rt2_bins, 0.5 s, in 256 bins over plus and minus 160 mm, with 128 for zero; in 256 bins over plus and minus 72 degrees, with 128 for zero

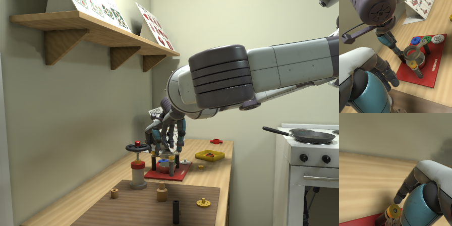R 851 -125 111, 0 2 -100, 85 -53 -1, 19, tips 21 31 153, 22 86 155, 9 54 93. L 677 48 190, 0 0 -100, -80 60 0, 49, tips 21 -23 153, 30 -93 155, 6 -93 154. Base. Camera 281 1089 457, 37 -92 -12, -93 -37 -1

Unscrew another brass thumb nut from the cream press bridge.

0 127 128 128 128 128 64 216 128 128 128 128 128 128 128 128 128 128 128 128 128 128 128 149 128 128 128 128 128 128 128 128 128 128 128 128
